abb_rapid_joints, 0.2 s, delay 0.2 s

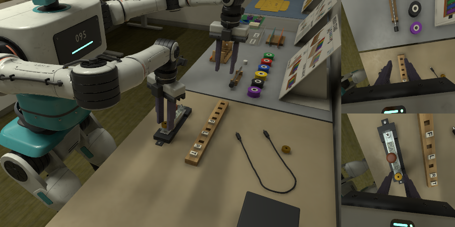R joints 95 3 -98 93 -84 82 25, 381 58 56, -2 0 -100, 89 -45 -2, 40. L joints 97 52 -85 84 93 -101 -61, 515 330 156, 0 0 -100, 100 -7 0, 44. Torso joints 255. Base. Camera 661 -628 613, -29 77 -57, 94 35 0
T_ROB_R: MoveAbsJ [94.8,3.3,-97.7,92.6,-84.2,82.4,25.3], vmax, fine, tool0;
T_ROB_R: g_MoveTo 39.8;
T_ROB_L: MoveAbsJ [97.1,51.5,-85.0,83.6,93.1,-101.0,-61.3], vmax, fine, tool0;
T_ROB_L: g_MoveTo 44.2;
Set_torso [255.0];
Set_base [0.0,0.0,0.0];

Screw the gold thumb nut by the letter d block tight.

T_ROB_R: MoveAbsJ [94.2,3.1,-97.0,92.7,-85.2,83.5,-2.5], vmax, fine, tool0;
